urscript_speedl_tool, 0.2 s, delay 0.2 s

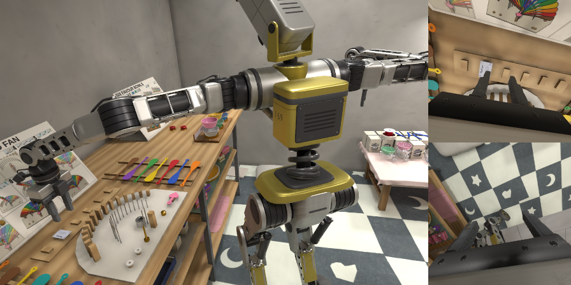R 571 386 1112, 0 100 1, 92 0 -39, 95. L -512 485 618, 0 100 0, 27 0 96, 40. Base. Camera 552, -4 43 90, 100 9 0

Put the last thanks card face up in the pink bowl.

speedl(in_tool([0.000, 0.000, 0.000, 0.00, 0.00, 0.00]), a=5) # right
rq_move(36) # right
speedl(in_tool([0.001, -0.002, -0.001, 0.00, 0.00, 0.00]), a=5) # left
rq_move(161) # left
set_base([-0.026, 0.000, 0.00])
